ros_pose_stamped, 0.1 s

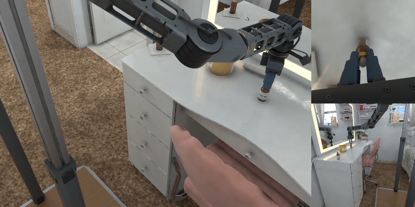R 833 -381 386, 0 0 -100, -89 -46 0, 17. Camera -59 -716 1097, 51 52 -69, 72 -69 2
pose: {position: {x: 0.8325, y: -0.3811, z: 0.3855}, orientation: {x: -0.855, y: 0.519, z: -0.001, w: 0.000}}
gripper: {position: 0.0171}

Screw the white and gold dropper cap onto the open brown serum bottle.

pose: {position: {x: 0.8325, y: -0.3811, z: 0.3856}, orientation: {x: -0.855, y: 0.519, z: -0.002, w: 0.000}}
gripper: {position: 0.0106}
